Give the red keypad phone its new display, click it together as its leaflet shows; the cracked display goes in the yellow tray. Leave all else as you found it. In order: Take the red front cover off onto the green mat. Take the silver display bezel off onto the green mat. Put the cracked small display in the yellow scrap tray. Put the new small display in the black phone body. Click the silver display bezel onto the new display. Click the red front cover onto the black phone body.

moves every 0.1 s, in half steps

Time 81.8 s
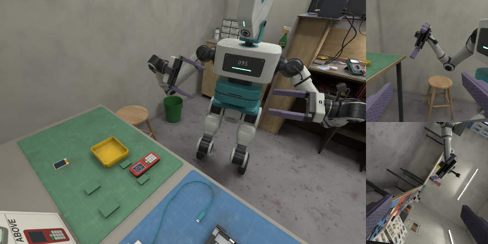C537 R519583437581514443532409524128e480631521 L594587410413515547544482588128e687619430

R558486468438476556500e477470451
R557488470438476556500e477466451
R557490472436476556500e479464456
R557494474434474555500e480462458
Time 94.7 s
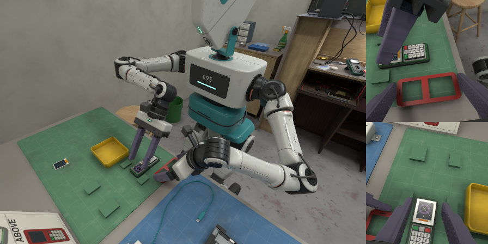C537 R463622350464581454421500562054e438570439 L489629354451577541564500577113e590609331

hold
hold
hold
L500502500500500500515
hold
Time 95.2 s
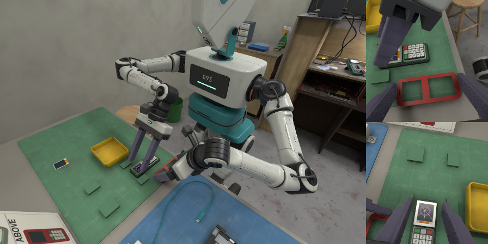C537 R462622350463581455423500563054e439570437 L489629354451576541564500577113e590610331

hold
hold
hold
hold
L498498500
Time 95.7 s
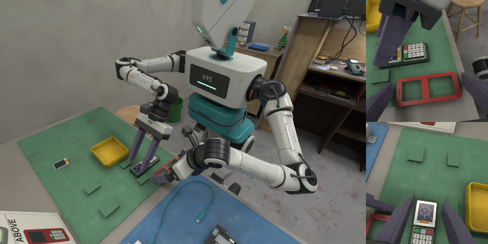C537 R462622350463581455423500563054e439570437 L489629354451577541564500577128e591610331

L496484498502500502500
L491470491505500507500
L472474479509500511500
L453484471511500513500
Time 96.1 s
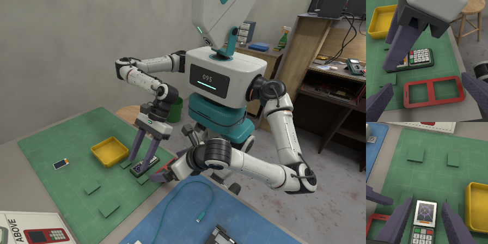C537 R463622350463581455423500563054e439570437 L486625351447573544564500577128e589609331

L439492486512500515500
R500502500 L433498509514498518500
R498512500 L434506531514498518500
R498522498 L442510540512498517500
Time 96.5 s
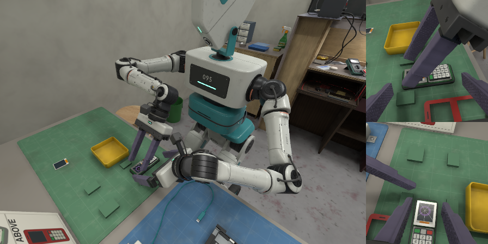C537 R462623350463581455423500563054e438571437 L473624352439561551564499577128e581614333

R498522498 L463520530509498513500
R500518500 L487526513505498507500
R500512500 L498518502
hold
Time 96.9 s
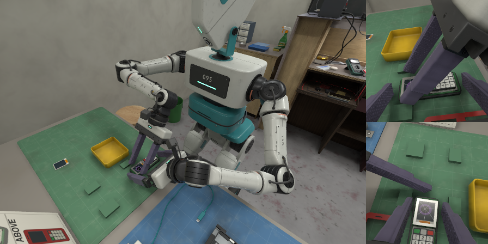C537 R462627350463581455423500563054e438573437 L468629356435554553563500577128e580618337

hold
hold
R500500500500500500460 L500500500500500500460
R500500500500500500460 L500500500500500500460
R500500500500500500460 L500500500500500500460
